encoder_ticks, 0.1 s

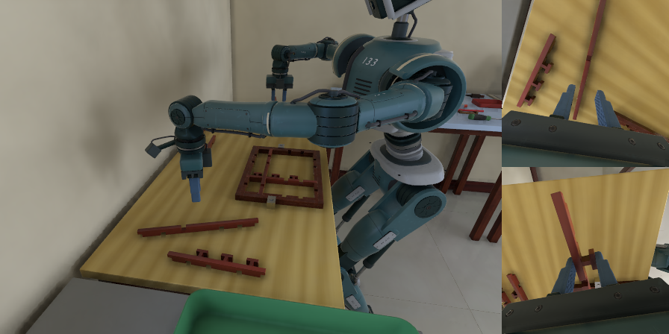R joints 22 88 -20 130 -90 93 -46, 313 -356 144, 0 0 -100, -100 5 0, 33. L joints 93 36 -98 63 -85 85 33, 589 279 126, 0 0 -100, 11 -99 0, 35. Torso joints 333. Base. Camera 471 886 548, -3 -86 -50, -100 3 0
2300,3046,1818,3532,1020,3103,1526,33,3102,2458,933,2763,1080,3017,2423,35,333,0,0,2048

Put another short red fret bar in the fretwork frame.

2462,2966,1667,3554,987,3156,1514,0,3101,2458,933,2763,1080,3016,2423,35,333,0,0,2048
